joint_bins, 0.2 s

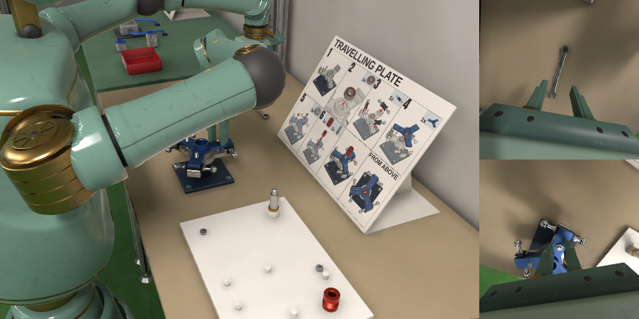R joints 112 0 -104 91 -105 91 24, 429 68 84, 1 0 -100, 60 -80 1, 22. L joints 111 29 -119 48 143 -96 141, 646 329 94, 0 -1 -100, -99 -13 0, 44. Torso joints 280. Base. Camera 107 -796 640, 33 76 -56, 92 -40 0

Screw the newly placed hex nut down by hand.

130 127 125 127 132 125 81 50 128 128 128 128 128 128 128 102 128 128 128 128
